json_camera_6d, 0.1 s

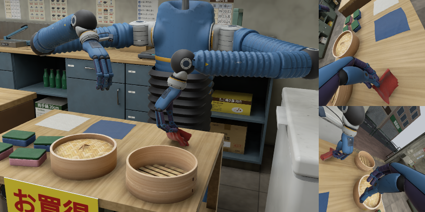R -196 -71 1090, 1 97 22, 52 18 -83, 40, tips 14 14 144, 23 69 142, 6 69 142, -10 69 137. L 52 74 1137, 31 87 39, 90 -40 19, 0, tips 15 -38 144, 22 -50 141, 6 -51 141, -11 -46 138. Camera 1229, 3 -95 -30
{"right": {"position": [-0.196, -0.071, 1.090], "rotation": [0.855, -0.125, 0.504, 0.519, 0.185, -0.835], "gripper": 0.040, "thumb": [0.014, 0.014, 0.144], "index": [0.023, 0.069, 0.142], "middle": [0.006, 0.069, 0.142], "ring": [-0.010, 0.069, 0.137]}, "left": {"position": [0.052, 0.074, 1.137], "rotation": [-0.319, -0.288, 0.903, 0.895, -0.404, 0.188], "gripper": 0.000, "thumb": [0.015, -0.038, 0.144], "index": [0.022, -0.050, 0.141], "middle": [0.006, -0.051, 0.141], "ring": [-0.011, -0.046, 0.138]}}

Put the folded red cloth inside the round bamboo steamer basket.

{"right": {"position": [-0.196, -0.071, 1.091], "rotation": [0.855, -0.125, 0.504, 0.519, 0.184, -0.835], "gripper": 0.040, "thumb": [0.015, 0.014, 0.144], "index": [0.023, 0.069, 0.142], "middle": [0.006, 0.069, 0.142], "ring": [-0.010, 0.069, 0.137]}, "left": {"position": [0.062, 0.039, 1.129], "rotation": [-0.319, -0.284, 0.904, 0.877, -0.450, 0.168], "gripper": 0.000, "thumb": [0.015, -0.046, 0.143], "index": [0.021, -0.045, 0.139], "middle": [0.006, -0.048, 0.140], "ring": [-0.011, -0.046, 0.138]}}
